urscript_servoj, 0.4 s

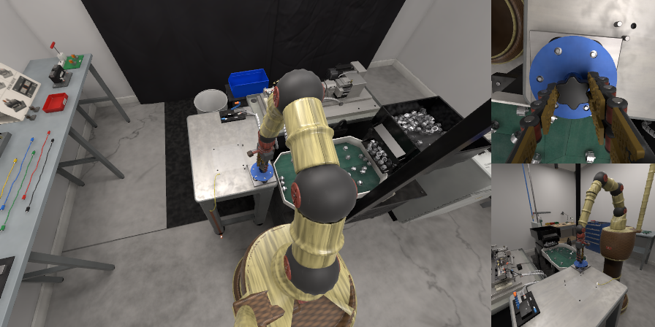R joints 12 29 39 90 1 22 74, 552 -105 91, 0 0 -100, 100 8 0, 38. Torso joints 412. Base. Camera 45 168 1039, 50 -17 -85, -32 -95 0
servoj([0.2018, 0.5021, 0.6727, 1.5725, 0.0101, 0.3911, 1.2834])
rq_move(181)
set_torso([0.412])
set_base([0.000, 0.000, 0.0000])

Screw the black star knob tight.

servoj([0.2017, 0.4963, 0.6782, 1.5770, 0.0048, 0.3778, 1.7848])
rq_move(200)
